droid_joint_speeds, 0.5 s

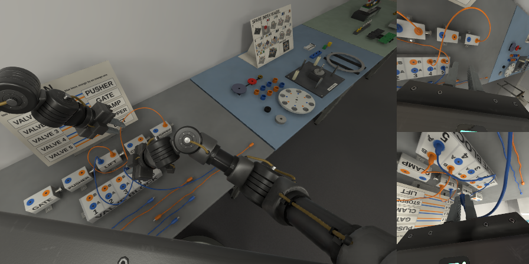R joints 40 -15 -64 79 -58 -40 34, 359 286 164, -1 70 -72, -96 -20 -18, 11. L joints 94 71 -109 127 -47 -17 1, 470 344 246, 42 -28 -86, 58 -65 49, 22. Torso joints 885. Base. Camera 123 11 752, 59 8 -81, 14 -99 0

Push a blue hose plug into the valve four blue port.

[-0.04, 0.05, -0.36, -0.36, 0.62, 0.31, 0.13, 1.00, 0.00, 0.00, 0.00, 0.00, 0.00, 0.00, 0.00, 0.80, 0.000, 0.000, 0.000, 0.000]
